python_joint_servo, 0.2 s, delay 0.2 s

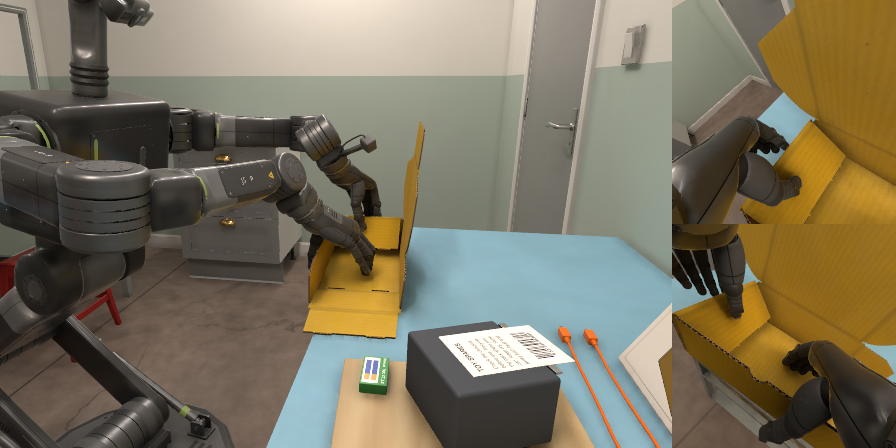R joints 94 18 -92 97 58 -56 72, 516 94 22, -12 27 -96, 92 39 0, 85, tips 15 -4 125, 21 96 125, 4 97 125, -12 97 121, -28 98 106. L joints 95 42 -83 109 54 -115 137, 532 242 65, 19 -6 -98, -26 -97 1, 43, tips 18 -24 124, 20 -80 129, 4 -84 125, -13 -91 122, -28 -93 108. Torso joints 181. Base. Camera 798 -707 356, -32 90 -29, 94 34 0
right.servo_j([1.646, 0.316, -1.607, 1.700, 1.009, -0.971, 1.252])
right.gripper.move(0.085)
right.move_thumb(0.015, -0.004, 0.125)
right.move_index(0.021, 0.096, 0.125)
right.move_middle(0.004, 0.097, 0.125)
right.move_ring(-0.012, 0.097, 0.121)
right.move_little(-0.028, 0.098, 0.106)
left.servo_j([1.650, 0.725, -1.456, 1.897, 0.945, -2.011, 2.387])
left.gripper.move(0.043)
left.move_thumb(0.018, -0.024, 0.124)
left.move_index(0.020, -0.080, 0.129)
left.move_middle(0.004, -0.084, 0.125)
left.move_ring(-0.013, -0.091, 0.122)
left.move_little(-0.028, -0.093, 0.108)
torso.move(0.181)
base.move(0.000, 0.000, 0.000)

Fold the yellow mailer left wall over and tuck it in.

right.servo_j([1.634, 0.310, -1.613, 1.680, 1.042, -0.968, 1.234])
right.gripper.move(0.083)
right.move_thumb(0.015, -0.002, 0.124)
right.move_middle(0.004, 0.096, 0.125)
right.move_ring(-0.014, 0.091, 0.124)
left.servo_j([1.797, 0.602, -1.654, 1.689, 1.187, -2.006, 2.383])
left.gripper.move(0.070)
left.move_thumb(0.014, -0.001, 0.123)
left.move_index(0.021, -0.086, 0.126)
left.move_middle(0.004, -0.085, 0.126)
left.move_ring(-0.013, -0.086, 0.122)
left.move_little(-0.028, -0.090, 0.109)
